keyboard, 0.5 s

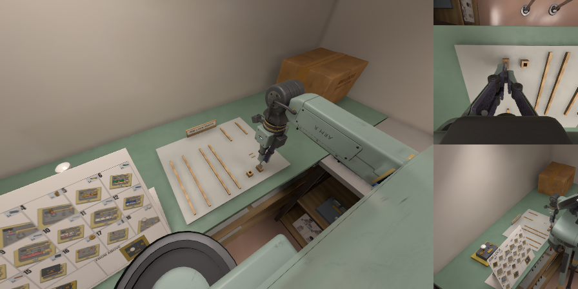R 168 453 349, 0 100 0, -86 0 -50, 4. Base. Head -30 48. Camera 540, 0 74 67, 100 0 0

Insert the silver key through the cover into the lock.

> r20 x4
